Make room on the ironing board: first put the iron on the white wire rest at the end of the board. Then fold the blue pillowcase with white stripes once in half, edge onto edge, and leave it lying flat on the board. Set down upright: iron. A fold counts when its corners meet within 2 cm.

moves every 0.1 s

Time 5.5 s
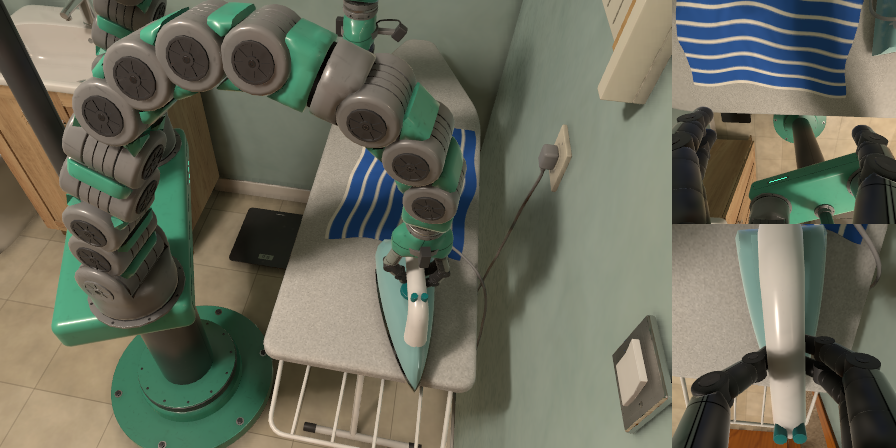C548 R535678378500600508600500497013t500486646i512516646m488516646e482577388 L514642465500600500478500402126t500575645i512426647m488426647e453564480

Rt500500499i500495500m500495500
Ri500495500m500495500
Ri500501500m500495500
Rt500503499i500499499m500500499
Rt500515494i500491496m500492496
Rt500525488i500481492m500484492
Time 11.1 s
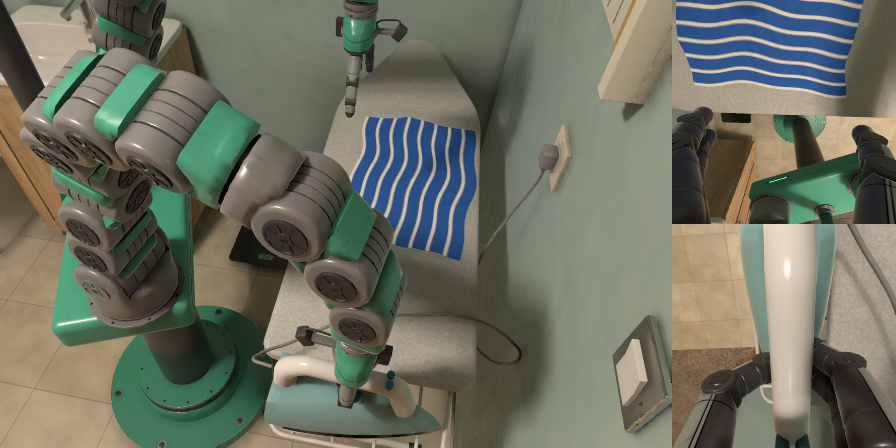C548 R506683332492600501520501598000t500498642i512505644m488504643e463578351 L514642465500600500478500402126t500575645i512426647m488426647e453564480

R500505500e502503498
R500503500e501502499
Re500501500
R499499500501500500500i500481490m500483491
hold
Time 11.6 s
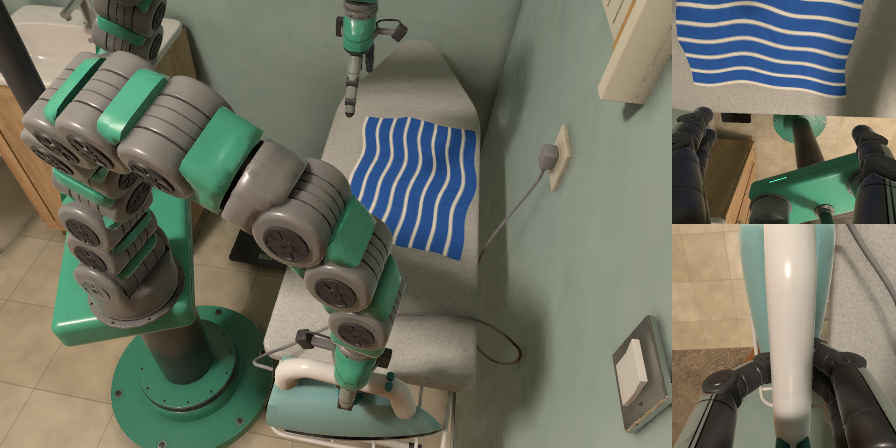C548 R506685332492600501520500598000t500498642i512504643m488503643e464579350 L514642465500600500478500402126t500575645i512426647m488426647e453564480

hold
R500502500500500500500t500510495i500489495m500489495
Rt500502499i500498499m500498499
Rt500499500i500501500m500501500
Rt500498500i500502500m500502500
Rt500498500i500502500m500502500
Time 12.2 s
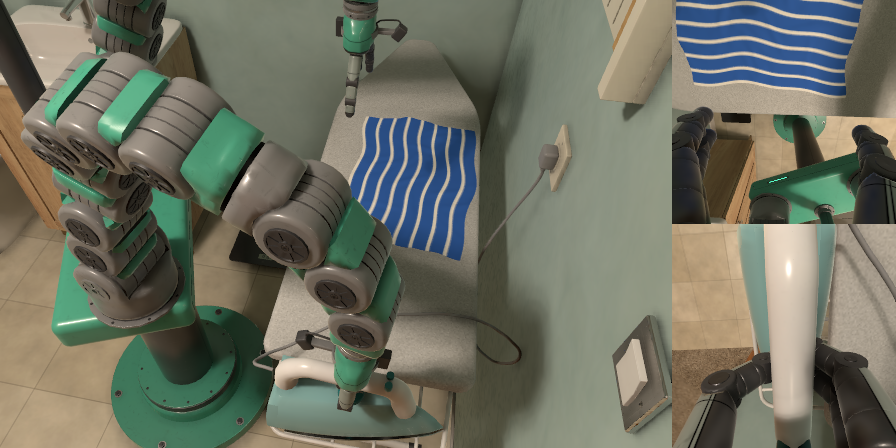C548 R506685332492600501520500598000t500497642i512506644m488506644e464579350 L514642465500600500478500402126t500575645i512426647m488426647e453564480

Rt500497500i500502500m500502500
Rt500489502i500509501m500509501
Rt500482503i500517502m500516502
Rt500478503i500521502m500521502
Rt500481502i500517502m500518502
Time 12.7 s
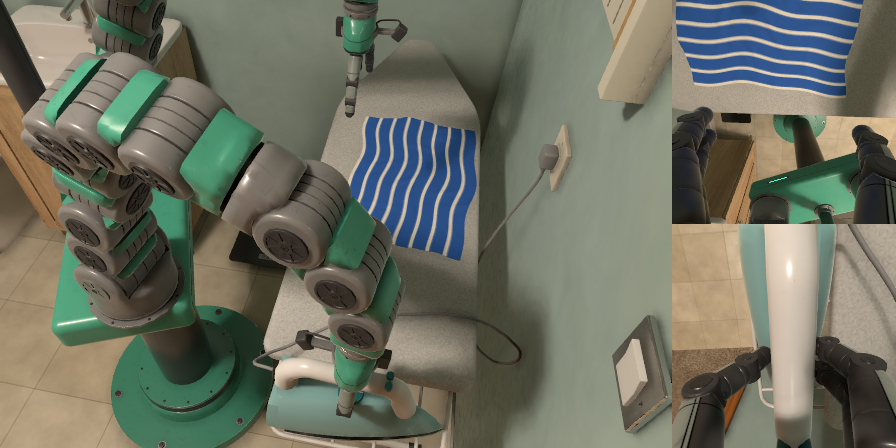C548 R506685332492600501520500598028t500478645i512524646m488522646e464579350 L514642465500600500478500402126t500575645i512426647m488426647e453564480

hold
Rt500493500i500505500
hold
hold
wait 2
R500493500t500499500i500501500m500502500 L503503504500502500500t500495500i500505500m500505500
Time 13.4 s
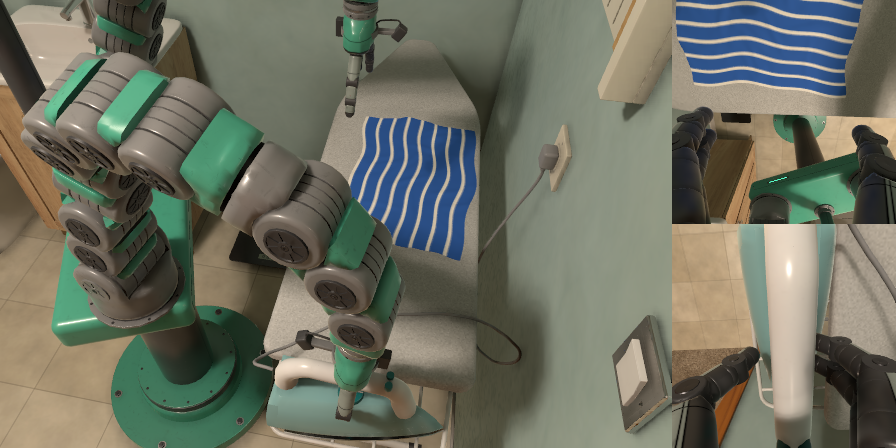C548 R506685332492600502520500598046t500468645i512531646m488530647e464579350 L514642465500600500478500402126t500575645i512426647m488426647e453564480

R500485501 L507507508500504500500t500490500i500510500m500510500
R500479501 L509509510500505500500t500488500i500512500m500512500
R500475501 L510511511500507500500t500490500i500511500m500511500
R500470501 L511513514500509500500t500492500i500511500m500511500
R501466502500501500500 L513514516500511500500t500494500i500511500m500511500
